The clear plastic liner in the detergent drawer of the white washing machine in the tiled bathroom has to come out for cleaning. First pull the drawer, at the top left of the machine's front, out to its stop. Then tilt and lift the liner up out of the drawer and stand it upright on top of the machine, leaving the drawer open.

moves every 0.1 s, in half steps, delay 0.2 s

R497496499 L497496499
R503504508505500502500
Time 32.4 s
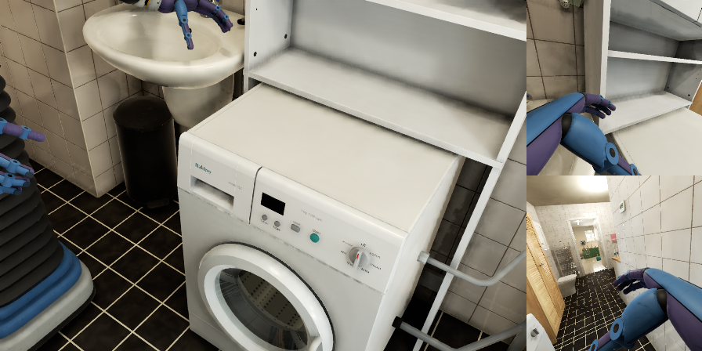C538 R414612403584553511524482405116t515473639i523611642m506611642r489611637e299692399 L466626558565563457437513424116t515527639i523389642m506389642r489389637e392632677

R513518519514502503500
R524532532524502506500
R533544539531504508500e534512543
R539548543534504511500e523498517
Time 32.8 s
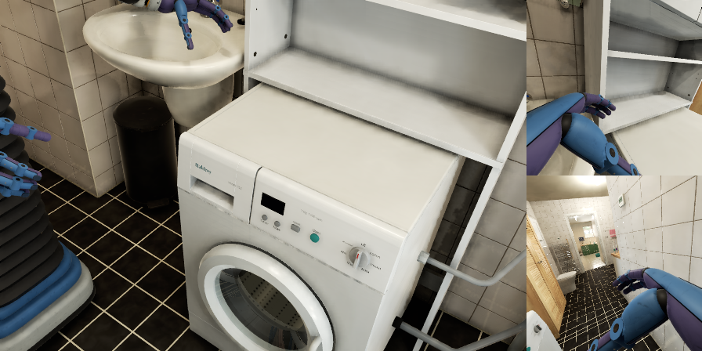C538 R416615405583554514523489403116t515473639i523611642m506611642r489612637e301693402 L466626558565563457437513424116t515527639i523389642m506389642r489389637e392632677

R540550545536504511500e514486493
R540548545536504511500e511482483
R540554547536502513500e516490496
R541554549536502511500e520494508
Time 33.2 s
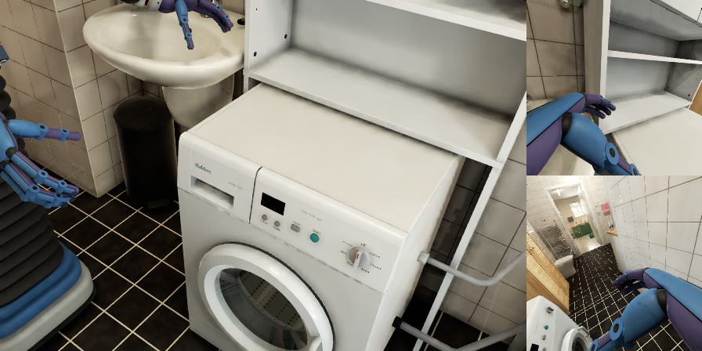C538 R425626416580555525520515403116t515473639i523611642m506611642r489612637e306693406 L466626558565563457437513424116t515527639i523389642m506389642r489389637e392632677

R541554549534504511500e515492501
R538552548534504511500e512486492
R538550548536502511500e512482487
R538554548536502511500e510484488
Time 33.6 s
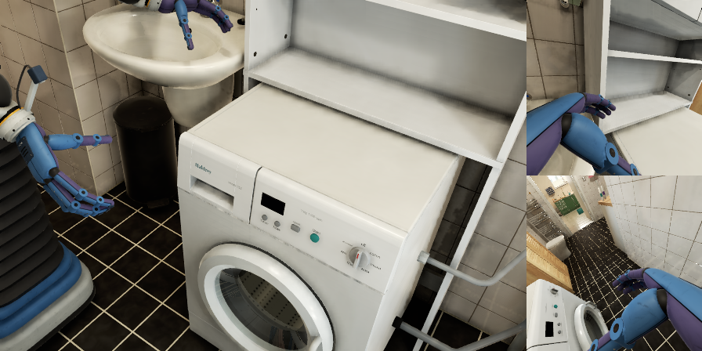C538 R434638427576553537516540410116t515473639i523611642m506611642r489612637e309691406 L466626558565563457437513424116t515527639i523389642m506389642r489389637e392632677

R540552547536504511500e515490499
R540552545536504511500e516496509
R538554548536502511500e514494503
R538554548536502511500e512490498
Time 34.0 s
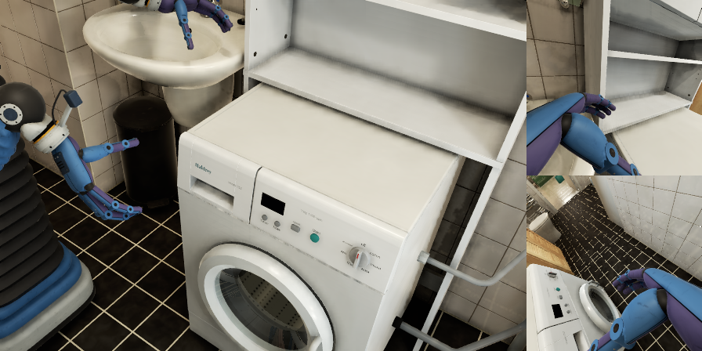C538 R443649438573548548509564423116t515473639i523611642m506611642r489612637e311688404 L466626558565563457437513424116t515527639i523389642m506389642r489389637e392632677

R537550544536502511500e517500517
R538550546536502511500e521518546
R539552550536504511500e523526564
R538552552534504511500
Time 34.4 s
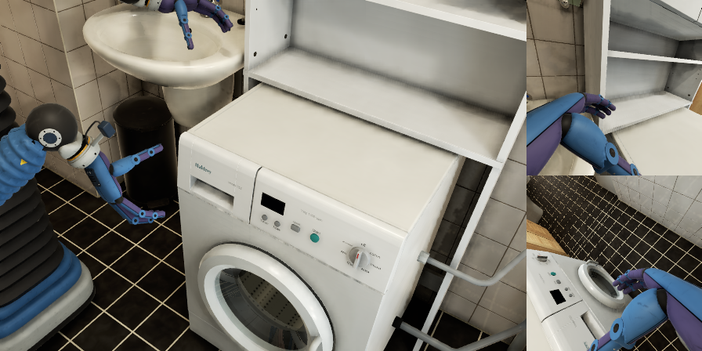C538 R451661448571539559502582442116t515473639i523611642m506611642r489612637e313688406 L466626558565563457437513424116t515527639i523389642m506389642r489389637e392632677

R537548557534504511500
R539550561534504511500
R543550561533504509500
R539544556531504508500
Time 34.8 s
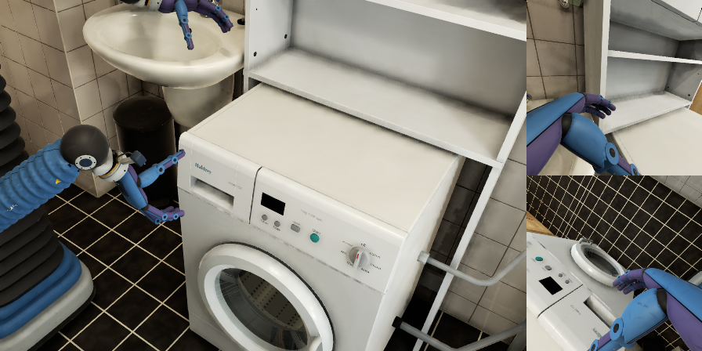C538 R460672460570529565493593465116t515473639i523611642m506611642r489612637e318693419 L466626558565563457437513424116t515527639i523389642m506389642r489389637e392632677

R533534545526504508500e522506550
R522516531517502505500
hold
R498498501
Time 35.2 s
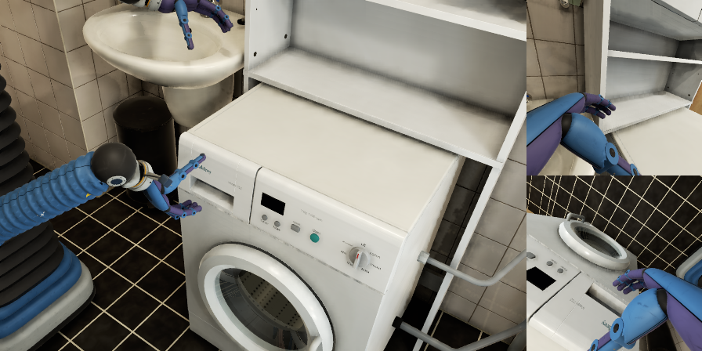C538 R468681472570520569486598486116t515473639i523611642m506611642r489612637e322697433 L466626558565563457437513424116t515527639i523389642m506389642r489389637e393632677

hold
hold
R498496501
hold
R497492499
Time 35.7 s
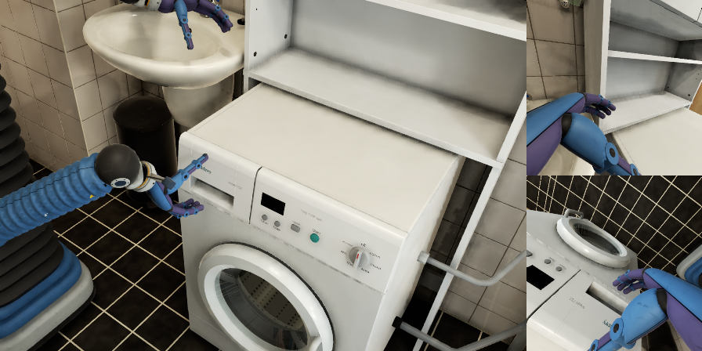C538 R469681472570519569486598487116t515473639i523611642m506611642r489612637e323697434 L466626558565563457437513424116t515527639i523389642m506389642r489389637e392632677

R496492499
hold
hold
hold
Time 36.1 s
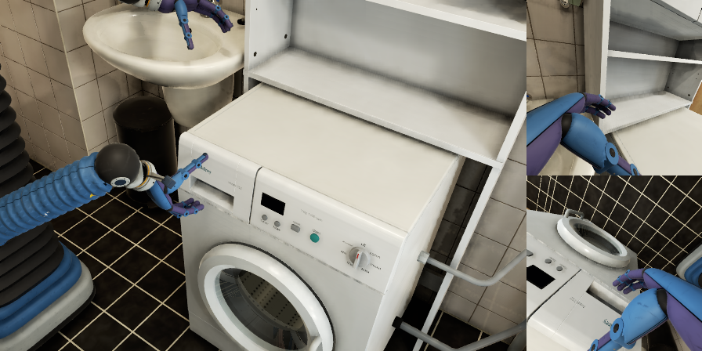C538 R469680473570519569486598487116t515473639i523611642m506611642r489612637e323697434 L466626558565563457437513424116t515527639i523389642m506389642r489389637e393632677

R507496519t500503501i500497500m500497500r500497500e512490492
R515498537t500504502i500497501m500499500r500496500e518482485
R521498546t500515505i500491502m500495501e524480496
R521498548t500501501i500498500m500497500e525478498
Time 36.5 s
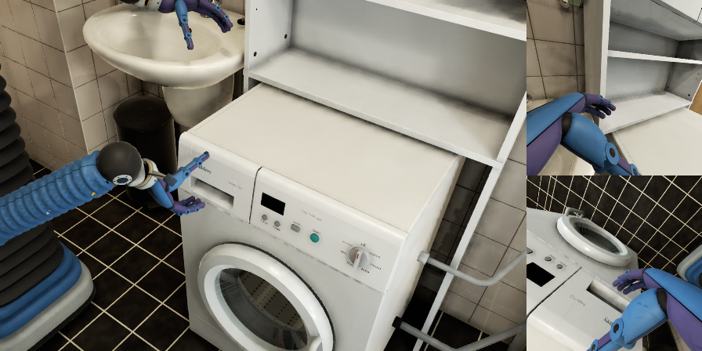C538 R470681475570519569486598487116t515475639i523609642m506609642r489610637e323696433 L466626558565563457437513424116t515527639i523389642m506389642r489389637e393632677

R519496546m500498500e526474489
R518494538e527470480
R515496529e524474483
R509496520e517480490
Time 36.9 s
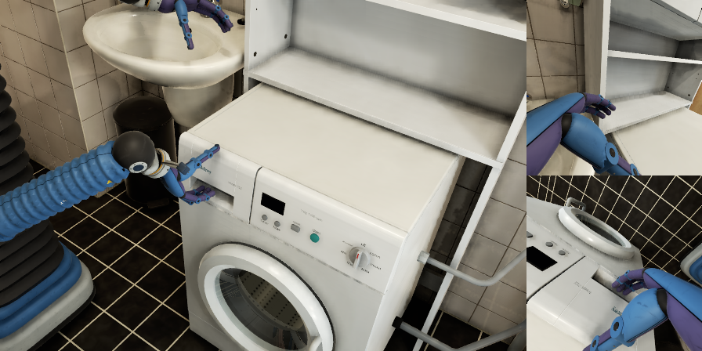C538 R475681485570519569486598487113t515478641i523606643m506606642r490608637e328692431 L466626558565563457437513424116t515527639i523389642m506389642r489389637e393632677

R503496509e511488496
hold
hold
Rt500503501i500499500m500499500r500498500
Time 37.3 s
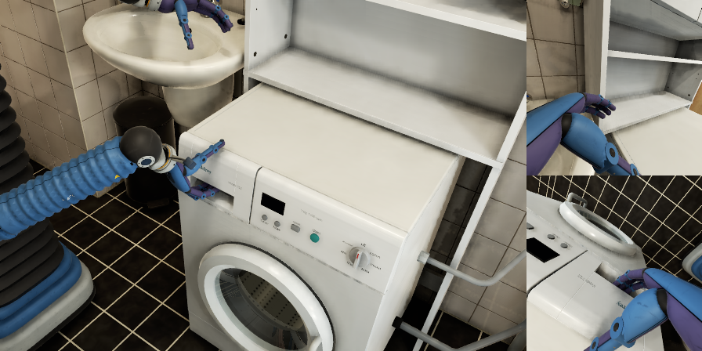C538 R477681489570519569486598487114t515477640i523606643m506606642r490608637e331688428 L466626558565563457437513424116t515527639i523389642m506389642r489389637e393632677

Rt500507501i500496500m500495500r500495500
Rt500509501i500492500m500492500r500492500
Rt500508503i500490500m500490500r500490500
R498496501t500510500i500501500m500501500r500500501
Rt500510504i500497501m500499500r500498500
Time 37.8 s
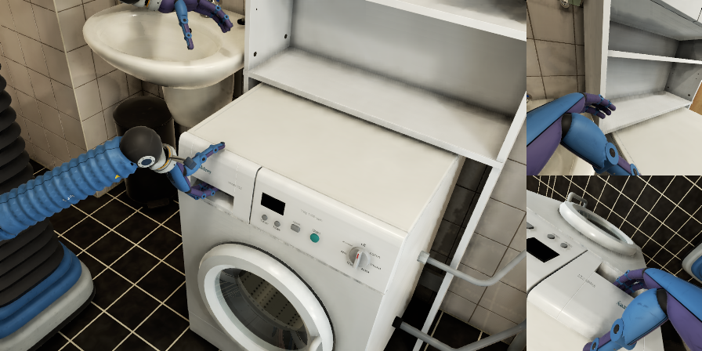C538 R477681489570519569486598487101t515485642i523601642m506601642r490602637e331688428 L466626558565563457437513424116t515527639i523389642m506389642r489389637e393632677

Rt500518501i499489501m500495500r500497500
Rt501530500i499477500m500487499r500494500
Rt501534499i499476499m500486499r500493500
Rt501536498i499475499m500484499r500492500
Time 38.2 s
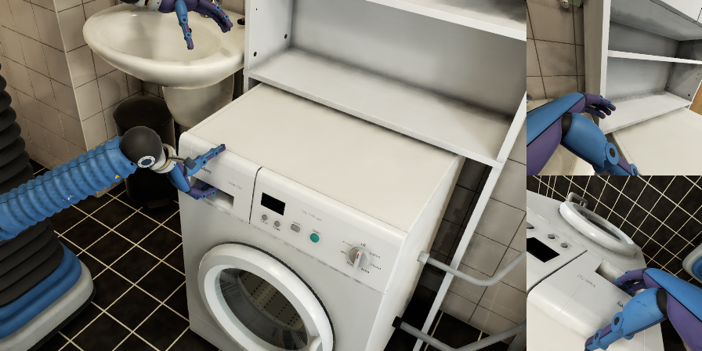C538 R477681489570519569487598487094t515491644i523600643m506601642r490602637e331688428 L466626558565563457437513424116t515527639i523389642m506389642r489389637e393632677

hold
Rt502537499
Rm500486499r500492501
R494494496
R486494486
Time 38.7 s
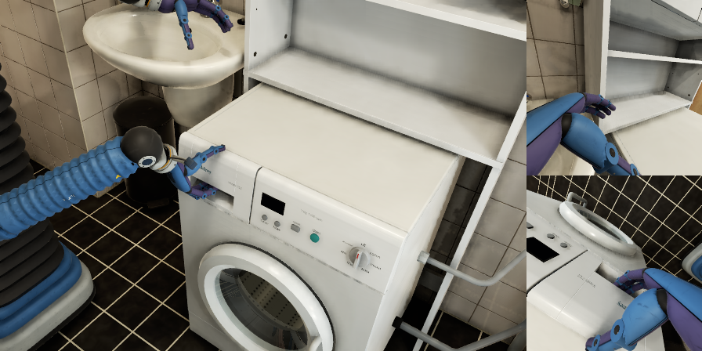C538 R477681489570520569486598486093t515491642i523599642m506599642r489600637e331688428 L466626558565563457437513424116t515527639i523389642m506389642r489389637e393632677

R478494474
R467492456
R458490443
R452490430e460508455
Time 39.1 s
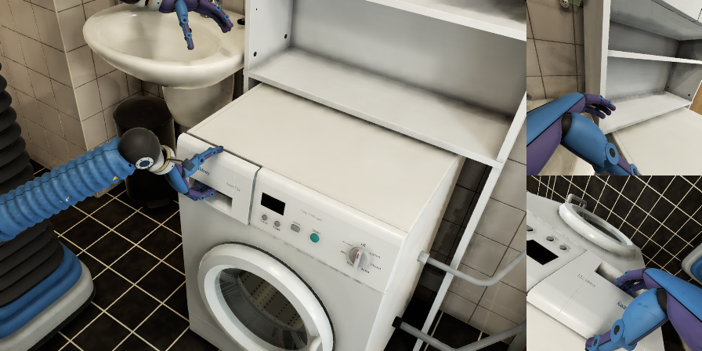C538 R476681487570519569486598486093t515491643i523598642m506599642r490600638e330688427 L466626558565563457437513424116t515527639i523389642m506389642r489389637e393632677

R448492421r500493500e455506450
R445494418e450508450
R443496418
R447496423
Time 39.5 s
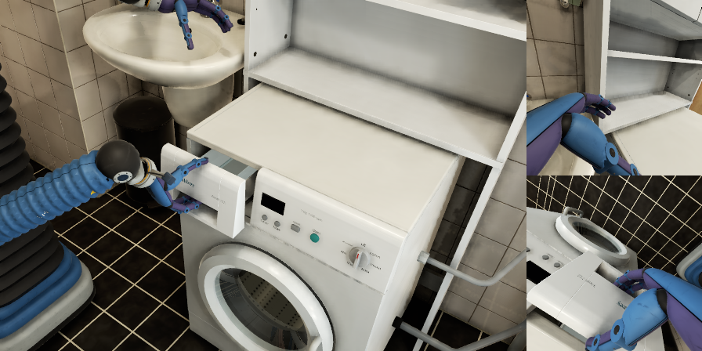C538 R467681473570519569486598486093t515491643i523599642m506599642r490600638e321691418 L466626558565563457437513424116t515527639i523389642m506389642r489389637e393632677

R451496428
R457496434
R465494443
R471494453
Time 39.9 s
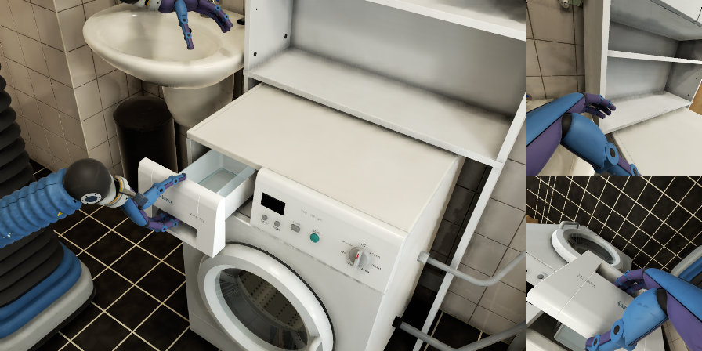C538 R457681458570519569486598486093t515491643i523598642m506599642r490600637e310692409 L466626558565563457437513424116t515527639i523389642m506389642r489389637e392632677

R476494462e479494478
R481494471e485494482
R484494480
R492494488
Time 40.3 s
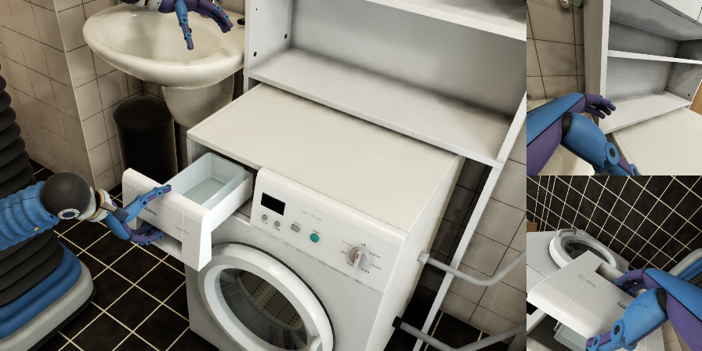C538 R451681448570519569486598487093t515491643i523599642m506599642r489600637e304692404 L466626558565563457437513424116t515527639i523389642m506389642r489389637e392632677

hold
hold
R493492492t502528501i499482500m500489500r500495500
Rt501509501i500494500m500496500r500498500
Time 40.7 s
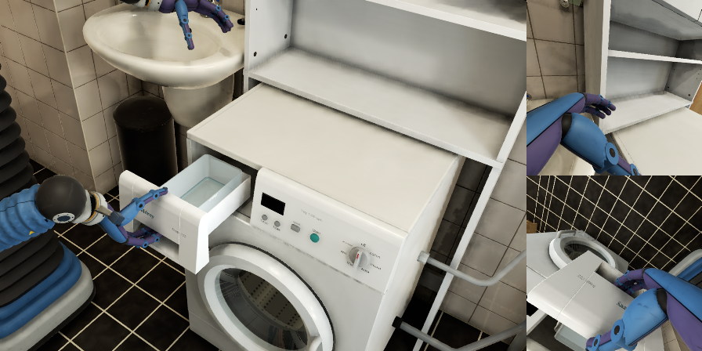C538 R450681447569519569487598487093t515491643i523598642m506599642r489600637e302692403 L466626558565563457437513424116t515527639i523389642m506389642r489389637e392632677

R494492494t500499500i500501500m500501500r500501500
R497492497
R497494499t500499500
R499496503t500499501i500499500m500499500r500501500
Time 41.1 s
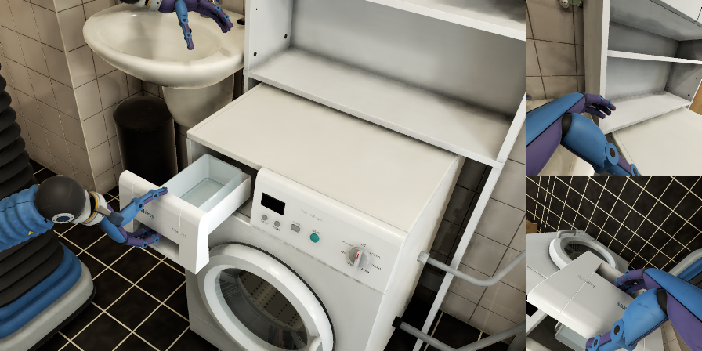C538 R449681447570518569487598487095t515490642i523600642m506601642r489602637e302693403 L466626558565563457437513424116t515527639i523389642m506389642r489389637e393632677

Ri500501500m500502500r500502500
Rt500493499i500506500m500507500r500507500
Rt501490498i500507500m500507500r500506500 L497496499
Rt501490498i500505500m500504500r500503500
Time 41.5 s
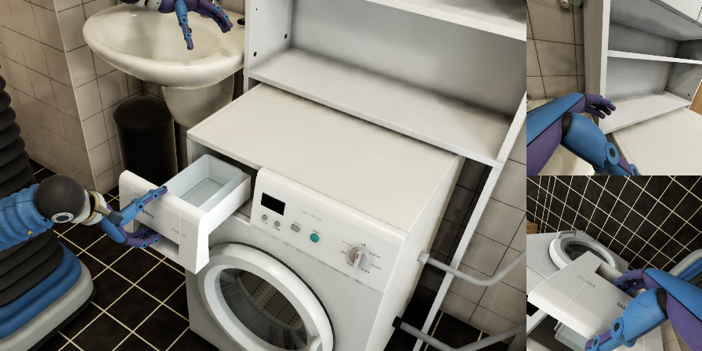C538 R449681447570519569487598487099t514488643i523602642m506602642r489604637e302692402 L466626558565563457437513424116t515527639i523389642m506389642r489389637e392632677

Rt501494498i500501500
R497496497t500497499
R489492487
R480484475497498499500
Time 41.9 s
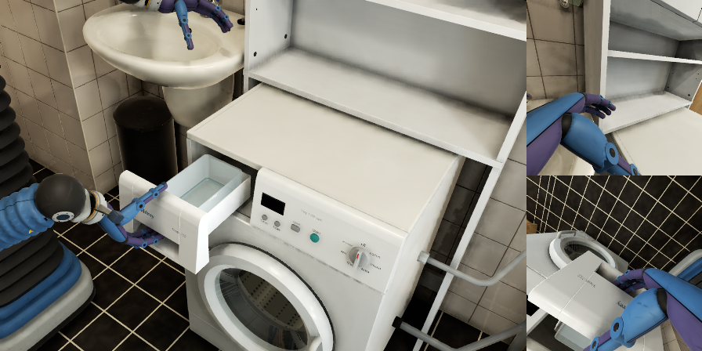C538 R450681447570519569486598487115t515478641i523609642m506608642r489609637e302692402 L466626558565563457437513424116t515527639i523389642m506389642r489389637e392632677

R478474468490492497500m500499500
R478466469486488497500
R483458476482484496500
R491452486476478494500 L498496501
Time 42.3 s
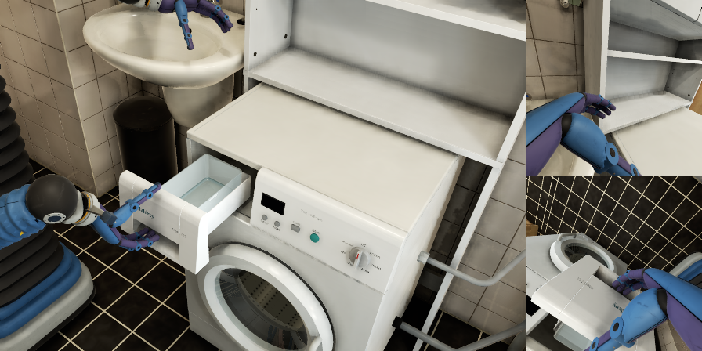C538 R447678443568521570487598483116t515476640i523608642m506608642r489609637e301691399 L466626558565563457437513424116t515527639i523389642m506389642r489389637e392632677

R495448491472476493500
R495446493472476493500
R497444497472476493500
R500446500472476493500
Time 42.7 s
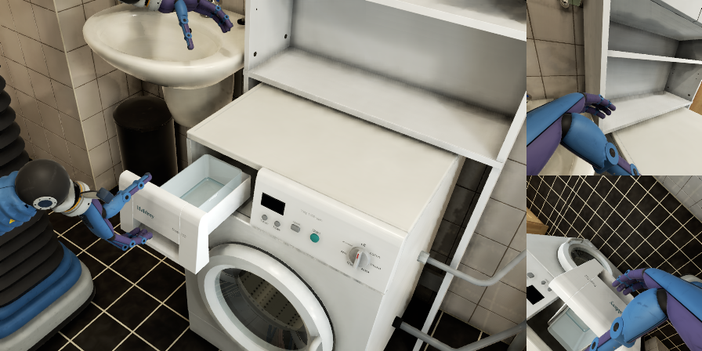C538 R444670439559530575495594466116t515476640i523608642m506608642r489609637e303683391 L466626558565563457437513424116t515527639i523389642m506389642r489389637e392632677

R504452505472474493500
R507460508472474493500
R509464514471476491500
R510468517471476491500e535452485
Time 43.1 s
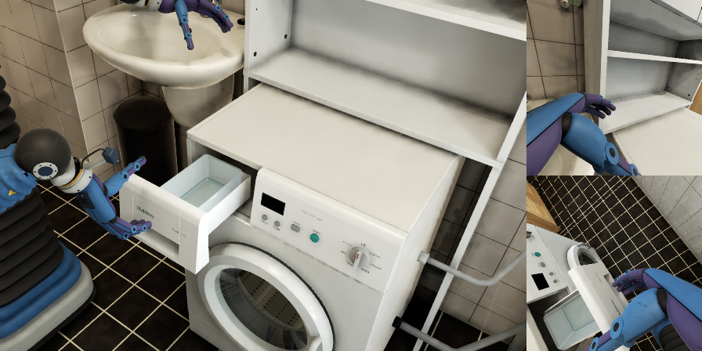C538 R444660439547543577507585448116t515476640i523608642m506608642r489609637e310672386 L466626558565563457437513424116t515527639i523389642m506389642r489389637e392632677

R511470519472476493500
R511472519472476493500
R513472523472476493500
R516472526472476493500
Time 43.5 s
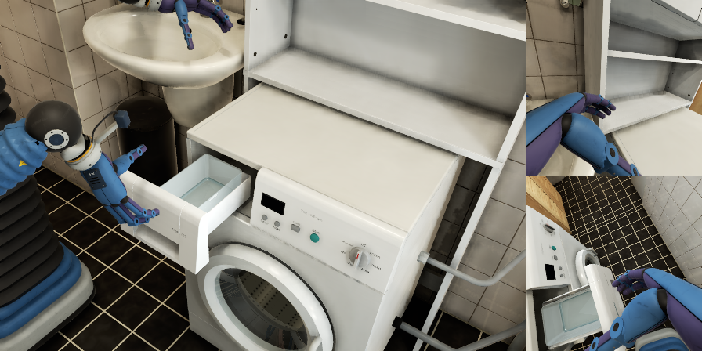C538 R446655443536557574522572434116t515476640i523608642m506608642r489609637e317662382 L466626558565563457437513424116t515527639i523389642m506389642r489389637e392632677

R518476527472476493500
R518482527471476491500
R517490530471476491500
R517498536472476493500
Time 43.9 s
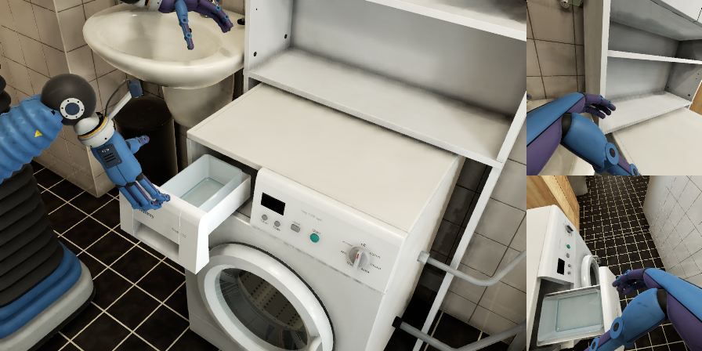C538 R449651448526570566538555426116t515476640i523608642m506608642r489609637e324654382 L466626558565563457437513424116t515527639i523389642m506389642r489389637e392632677

R520502539472476493500
R522506539471476491500
R522510539471476491500
R522512539472476493500e534472518
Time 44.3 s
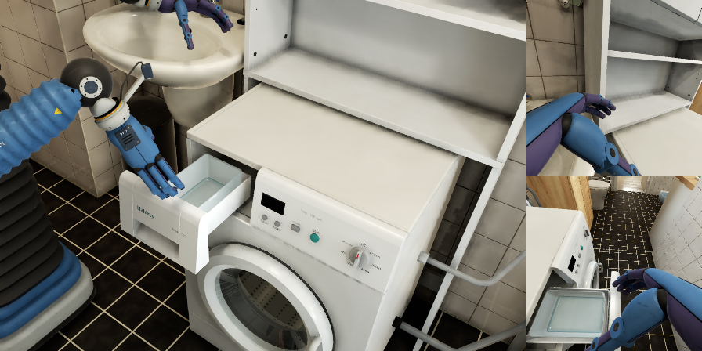C538 R453652454519582554554537425116t515476640i523608642m506608642r489609637e331647384 L466626558565563457437513424116t515527639i523389642m506389642r489389637e392632677

R522510539472476493500
R520510539472476493500
R521510541471476491500
R522508539473476490500
